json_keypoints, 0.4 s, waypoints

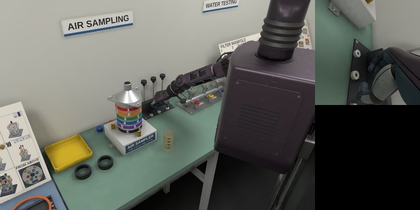R 511 -437 810, 23 -25 -94, 81 58 5, 15, tips 14 20 91, 14 59 91, 5 37 62, -8 34 55, -18 33 50. Base. Camera 47 478 1487, 39 -75 -54, -88 -47 1
{"arm": {"points": [482.9, -407.6, 922.7, 496.5, -447.4, 809.0, 525.2, -426.8, 810.7], "thumb": [13.7, 20.0, 90.6], "index": [14.1, 59.1, 91.5], "middle": [4.6, 36.9, 62.4], "ring": [-8.1, 33.9, 55.0], "little": [-18.1, 32.5, 49.5]}, "base": [0.0, 0.0, 0.000]}

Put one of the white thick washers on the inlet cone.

{"arm": {"points": [483.2, -401.7, 894.8, 497.7, -442.6, 781.5, 526.3, -422.0, 783.3], "thumb": [13.8, 19.4, 90.5], "index": [14.0, 58.9, 91.1], "middle": [4.5, 36.9, 62.5], "ring": [-8.1, 33.9, 55.1], "little": [-17.4, 32.6, 48.8]}}
